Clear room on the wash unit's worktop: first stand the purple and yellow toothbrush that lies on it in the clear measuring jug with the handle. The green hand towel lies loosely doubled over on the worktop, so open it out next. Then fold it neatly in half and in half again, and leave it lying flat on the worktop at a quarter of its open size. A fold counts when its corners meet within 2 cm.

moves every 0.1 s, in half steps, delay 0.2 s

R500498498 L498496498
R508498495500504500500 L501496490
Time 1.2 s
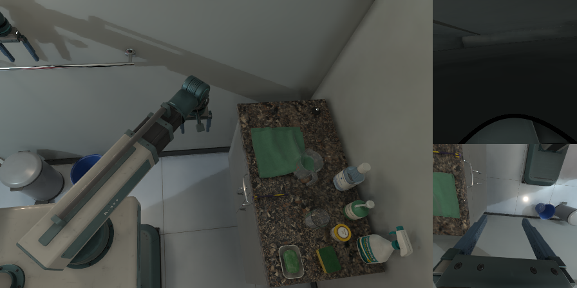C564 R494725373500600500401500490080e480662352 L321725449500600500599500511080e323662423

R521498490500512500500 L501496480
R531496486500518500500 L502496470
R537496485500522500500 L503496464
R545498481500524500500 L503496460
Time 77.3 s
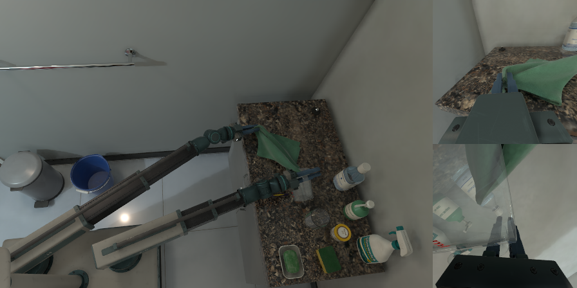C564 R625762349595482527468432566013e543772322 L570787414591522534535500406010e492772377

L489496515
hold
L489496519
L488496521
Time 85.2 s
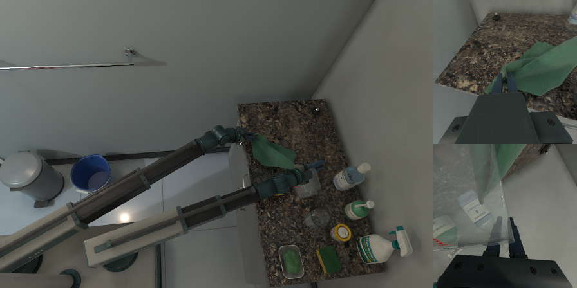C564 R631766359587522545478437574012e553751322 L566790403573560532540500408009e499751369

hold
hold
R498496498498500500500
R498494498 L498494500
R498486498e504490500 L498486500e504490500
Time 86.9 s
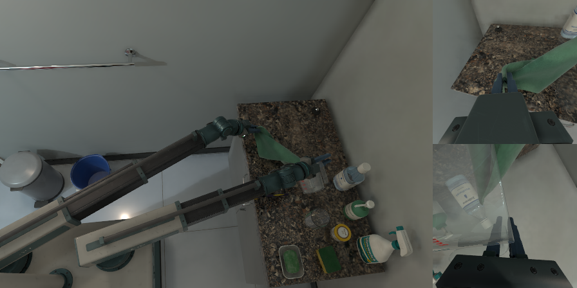C564 R632749359586524545478437575012e554733322 L566772403573561532541500409009e499733369

hold
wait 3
R498504504496496506500
R499514508495494510500 L496496500500498502500
R501520510495494514500 L494498502
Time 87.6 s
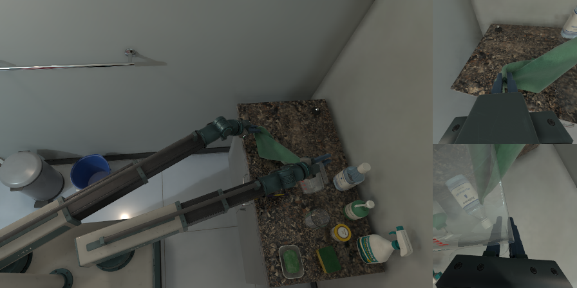C564 R632749359586524545478437575012e554733322 L566772403573561532541500409009e499733369

R501524510493494516500
R501526510493492516500 L494496502500498502500
R501528510493492516500 L494498502
R499530512493492518500 L496498500498498500500
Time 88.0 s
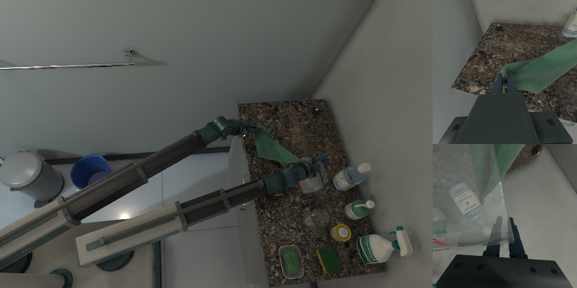C564 R632754361582532547481438576012e557733323 L565772403572561532541500409009e499733369

R497532512491490517500 L494498500498496500500
R495532512491490519500 L494498502500496502500
R495534512493490520500 L494498500
R493534510491488519500 L494498502500498502500
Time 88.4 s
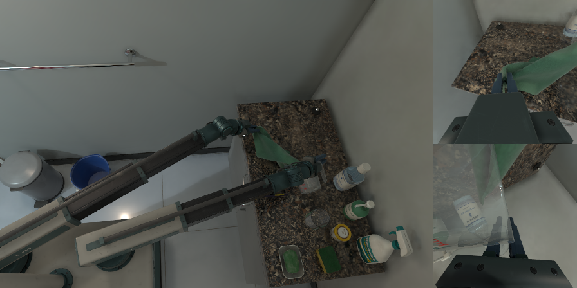C564 R632761364574544550483439578012e562733324 L565773404571562533542500409009e499733369

R489534509490488521500 L494498502500496502500
R487532509490490521500 L494498502
R485532507490488521500 L494498502498498502500
R486530505490488523500 L494500502498496502500
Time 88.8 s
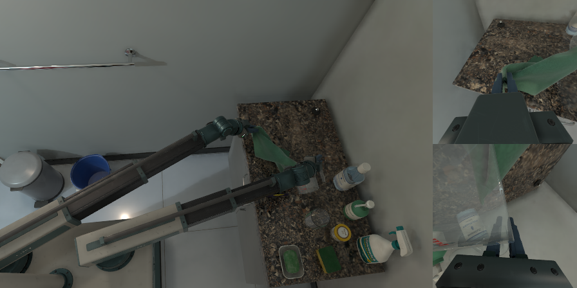C564 R631770367563557553486442580012e568733325 L564774404569564534544500410009e499733369

R486528505490488523500 L494498502
R484528503490488523500 L492498499500496502500
R482526501490488523500 L492500501
R482522499490488523500 L494498502500498502500
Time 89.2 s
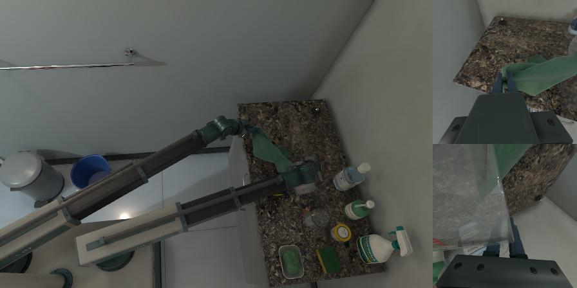C564 R629777369548569553489444582012e574733327 L563774405568565534545500411009e499733369

R480520497490486523500 L494498504500496502500
R480518497492486523500 L492498503
R480516497492488521500 L492500501500496500500
R480514495490488521500 L492498501500496502500
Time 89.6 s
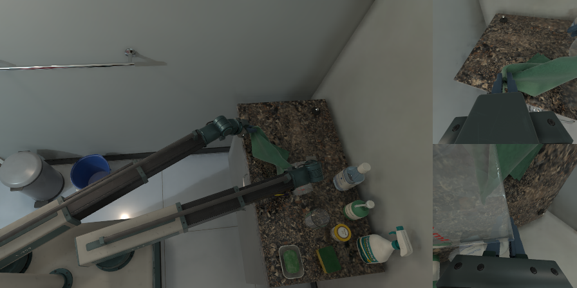C564 R625783369531580552491448585013e581733328 L562775405566566535546500411009e499733369

R479510492490486523500 L492498501
R479506490492486521500 L492498503500496502500
R479504488492488521500 L492498503
R479502486492488521500 L492498503500496502500
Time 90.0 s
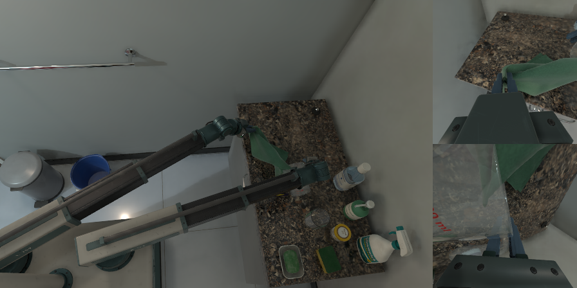C564 R621788369513586549493451587013e588733330 L561776405565567535548500412009e499733369

R481500487493486520500 L492498505
R483498485493486520500 L494498506500496502500
R483496485493486520500 L494498504
R483494485495488518500 L494498502
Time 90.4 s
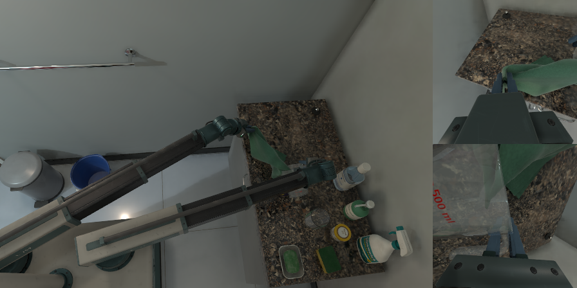C564 R616789367497589545494455589013e594733331 L560777406564568535549500413009e499733369

R483492487495490516500 L492498501500496502500
R485490489495490516500
R487490489495490514500 L496496502
R489490489495492512500 L494498504
